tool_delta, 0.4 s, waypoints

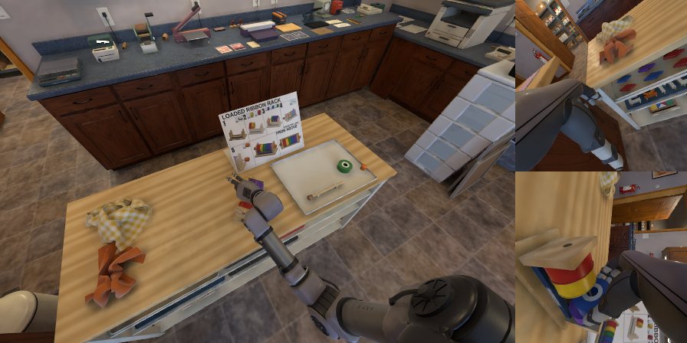R -30 694 439, 19 70 69, -97 0 26, 64, tips 16 3 127, 24 84 126, 5 80 125, -20 145 97, -44 122 86. L -426 721 -200, 0 100 0, 67 0 -74, 96, tips 15 12 123, 26 -105 124, 5 -106 125, -16 -106 122, -40 -102 103. Base. Head -42 52. Camera 786, 0 79 61, 100 0 0

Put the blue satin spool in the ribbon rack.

R503499509500498499485t501507501i499495500m500498499r500501499l500500500 B500500500
